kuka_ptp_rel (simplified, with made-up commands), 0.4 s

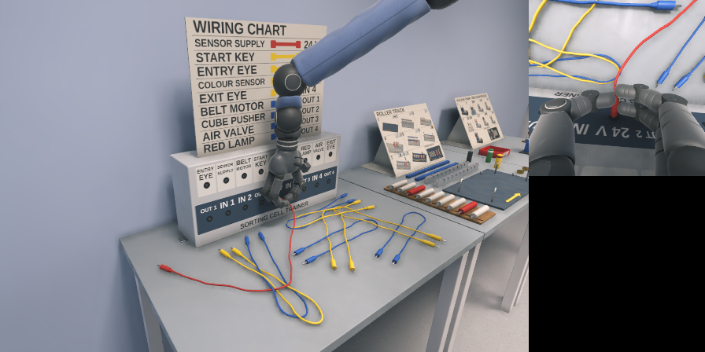R joints 87 46 -120 90 -56 -5 58, 780 -388 74, 5 -2 -100, 24 97 0, 0, tips 0 -14 158, 15 6 160, -15 12 160. Torso joints 847. Base. Camera 294 329 493, 58 -74 -36, -79 -61 -1

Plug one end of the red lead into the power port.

PTP_REL {A1 -0.16, A2 -0.31, A3 0.11, A4 -1.07, A5 0.04, A6 0.48, A7 -0.59}
GRIP(0.4)
SET_thumb({thumb_x 0.0, thumb_y 1.1, thumb_z -0.3})
SET_index({index_x 0.0, index_y -0.9, index_z -0.9})
SET_middle({middle_x 0.0, middle_y -1.4, middle_z -0.7})
